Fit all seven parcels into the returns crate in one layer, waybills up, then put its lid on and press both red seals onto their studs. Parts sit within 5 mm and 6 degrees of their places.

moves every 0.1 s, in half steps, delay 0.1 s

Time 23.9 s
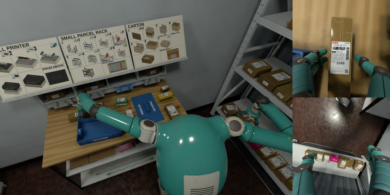C547 R676749410500600500442500582126t500425646i512574647m488574647e686694336 L351756446464593489469500595069t500544645i512457646m488457646e417683395

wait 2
Lt500496500i500504500m500504500
Lt500495500i500505500m500505500
Lt500495500i500505500m500505500
Lt500495500i500505500m500505500
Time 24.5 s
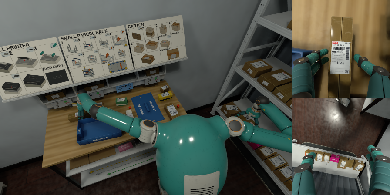C547 R676749410500600500442500582126t500425646i512574647m488574647e686694336 L351756446464593489469499595062t500540645i512461647m488461647e417683395

Lt500495500i500505500m500505500
Lt500495500i500505500m500505500
Lt500495500i500505500m500505500
Lt500495500i500505500m500505500
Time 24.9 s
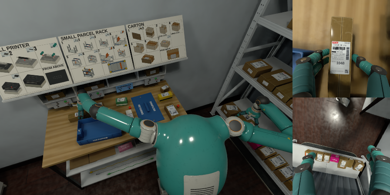C547 R676749410500600500442500582126t500425646i512574647m488574647e686694336 L351756446464593489469499595052t500534645i512466647m488466647e417683395

Lt500495500i500505500m500500501
Lt500499500i500501500m500499500
Lt500495499i500504499m500505499
Lt500489497i500509498m500510498
Lt500484496i500513497m500513497
Lt500485496
Lt500485496i500513497m500512497
hold
hold
Lm500512498
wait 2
L500492498
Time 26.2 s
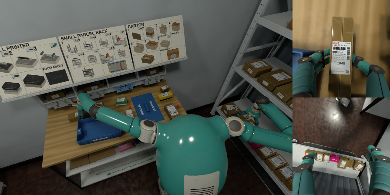C547 R676749410500600500442500582126t500425646i512574647m488574647e686694336 L351757446464593489469499595044t500530645i512469646m488469647e417683395

L500484498
L501472496504502501500
L503464494507504503500
L502456488513506505500
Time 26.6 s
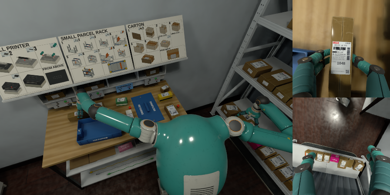C547 R676749410500600500442500582126t500425646i512574647m488574647e686694336 L351753445464593491470498595044t500530645i512469646m488469647e416681393

L505452487519510506500
L508448481519508506500
L512448482517506505500
L514452478513502505500
